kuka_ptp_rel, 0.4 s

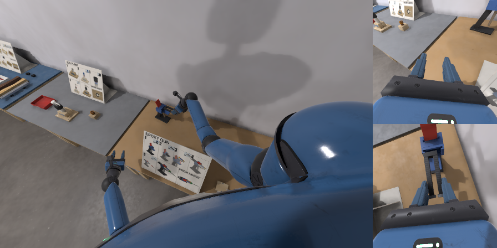R joints 6 29 65 25 -70 133, 709 -196 193, 46 35 -82, 61 -80 0, 35. L joints 10 -10 90 48 -22 109, 560 237 141, 91 -12 -41, -26 -92 -29, 42. Torso joints 841. Base. Camera 96 -28 936, 52 -22 -82, -39 -92 0

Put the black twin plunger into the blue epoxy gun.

R: PTP_REL {A1 -2.57, A2 0.63, A3 -0.98, A4 0.75, A5 -0.55, A6 -2.11}
R: GRIP(0.6)
L: PTP_REL {A1 0.02, A2 -0.05, A3 0.07, A4 0.04, A5 -0.01, A6 -0.04}
SET_base({forward 14.8, left 20.6, turn_left -4.09})
